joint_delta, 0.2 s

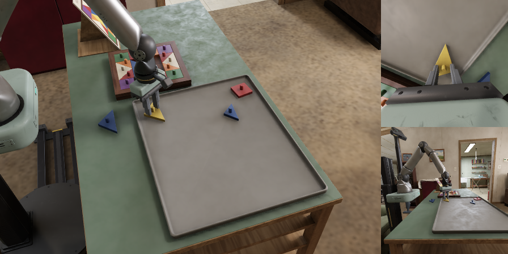R joints -1 36 -14 114 16 32 31, 497 -83 30, 0 0 -100, -82 -57 0, 28. Torso joints 484. Base. Camera 394 -947 800, 18 68 -71, 95 -30 -5

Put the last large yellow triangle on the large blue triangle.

R500500500500500500500472 B500500500
